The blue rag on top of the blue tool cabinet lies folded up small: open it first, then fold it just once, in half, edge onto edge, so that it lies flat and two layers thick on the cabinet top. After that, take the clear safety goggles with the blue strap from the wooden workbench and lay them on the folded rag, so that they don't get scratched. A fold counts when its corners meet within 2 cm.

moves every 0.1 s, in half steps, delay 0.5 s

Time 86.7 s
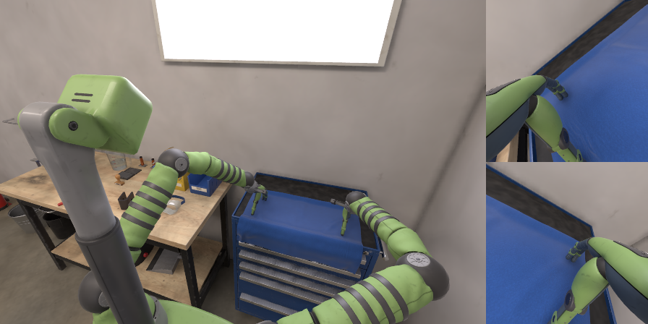C528 R623697457501600502550498587118t515472641i523610644m506610644e605626339 L521697492501600502450502414118t515528640i523390644m506390643e440595420

Rt500502501 Lm500499500
Rt500504502m500502501 Lt500497501
hold
Rt501504501 Lt500497501m500499499
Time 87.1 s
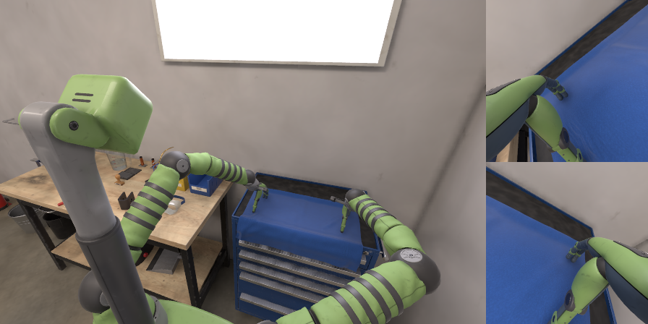C528 R624697460501600502550498587118t515473641i523611644m506610644e604627341 L522697495501600502450502414118t515528641i523390644m506390644e440596421

hold
hold
Rm500501500 Lm500501500
L497502499
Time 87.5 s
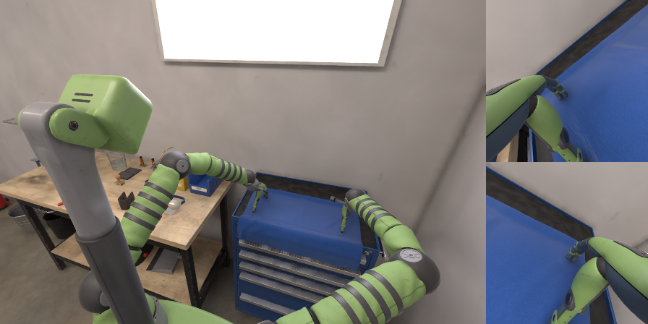C528 R624697460501600502550498587118t515474641i523610644m506611644e604627341 L522697495501600502450502414118t516526642i523390644m506389644e440596421

Rt500502501
Rm500500499
hold
Rt500503501
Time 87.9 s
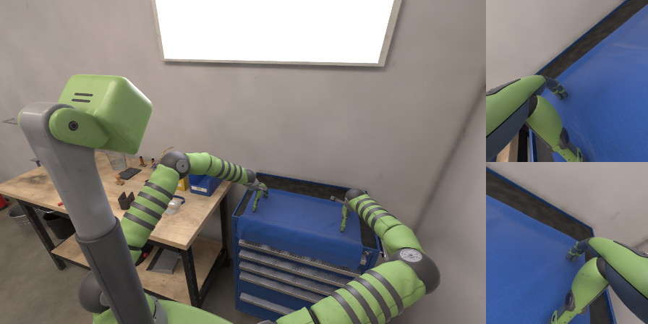C528 R624697460501600502550498587118t516476642i523610644m506611644e604627341 L521697495501600502450502414118t516524642i523390644m506388643e440596421

hold
Rt500502500m499499500
Rt500501500
Lt499498501
Rm500499501 Lm501501501
